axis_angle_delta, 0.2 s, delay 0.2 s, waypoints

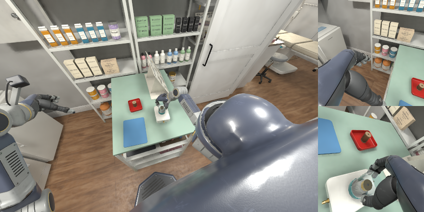R 486 -361 115, 0 0 -100, 95 30 0, 49, tips 14 13 124, 24 77 125, 6 77 125, -10 43 56, -22 41 51. L 560 113 411, 24 -54 -81, -94 -35 -4, 96, tips 15 12 123, 21 -106 124, 4 -106 125, -13 -107 122, -28 -104 102. Base. Head -36 52. Camera 95 -46 760, 50 -37 -79, -59 -81 0

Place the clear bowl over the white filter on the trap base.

right position: -0.1 0.0 -0.1; rotation: 0.00 0.01 -1.00 48.5; gripper: 3.4; thumb: 0.4 2.1 -0.3; index: -0.2 -1.3 -0.2; middle: -0.1 -1.2 -0.2; ring: 0.0 0.0 0.0; little: 0.1 -0.1 0.1
left position: 0.0 0.1 0.0; rotation: -0.37 -0.90 0.24 0.1
base: 0.0 0.0 0.0
head: 0.0 -1.0
